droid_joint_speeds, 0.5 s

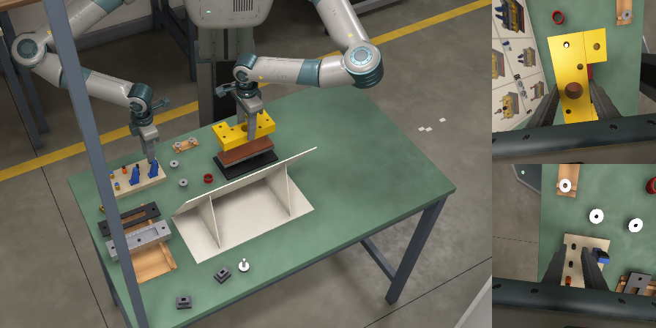R joints 55 60 -93 129 -125 77 -39, 387 -292 64, 0 -1 -100, 92 39 0, 29. L joints 82 17 -111 129 68 -78 -131, 379 33 147, 2 1 -100, -92 -39 -2, 56. Torso joints 898. Base. Camera 1651 -117 1506, -64 8 -77, 10 100 2

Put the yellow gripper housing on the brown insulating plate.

[0.00, 0.00, 0.00, 0.00, 0.00, 0.00, 0.00, 0.77, -0.02, 0.01, -0.01, 0.00, -0.02, 0.02, -0.01, 0.64, 0.000, 0.000, 0.000, 0.000]
